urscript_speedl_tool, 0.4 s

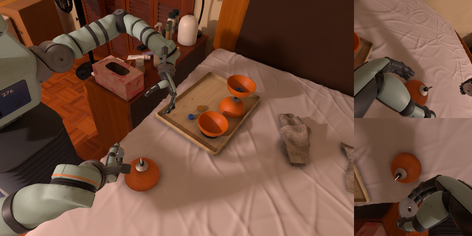R -116 487 304, 9 20 98, 1 98 -20, 37, tips 13 14 105, 18 63 105, 4 63 106. L -23 481 503, -59 26 -77, -76 -48 43, 70, tips 13 2 105, 18 -80 105, 3 -81 105. Base. Camera 687, 7 74 67, 100 -9 0

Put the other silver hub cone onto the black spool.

speedl(in_tool([0.013, 0.014, 0.009, -0.38, -0.31, -0.35]), a=5) # right
rq_move(186) # right
set_thumb([0.000, 0.000, 0.000]) # right
set_index([0.000, 0.000, 0.000]) # right
set_middle([0.000, 0.000, 0.000]) # right
speedl(in_tool([0.000, -0.002, -0.002, 0.00, 0.00, 0.00]), a=5) # left
rq_move(32) # left
set_thumb([0.000, 0.000, 0.000]) # left
set_index([0.000, 0.000, 0.000]) # left
set_middle([0.000, 0.000, 0.000]) # left
set_base([0.000, 0.000, 0.000])
